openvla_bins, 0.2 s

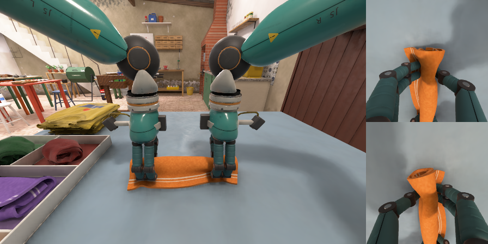R 83 107 320, 0 92 39, 0 39 -92, 22, tips 0 -19 144, 12 20 146, -12 20 146. L -77 110 315, 0 92 38, 1 -38 92, 22, tips 0 19 144, 12 -20 147, -12 -20 146. Base. Head 0 24. Camera 250, 0 -91 -41

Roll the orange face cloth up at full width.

128 128 127 130 128 128 34 128 131 127 128 127 128 128 126 128 128 128 127 132 128 128 12 128 126 127 128 131 127 128 131 127 128 128 128 128 128
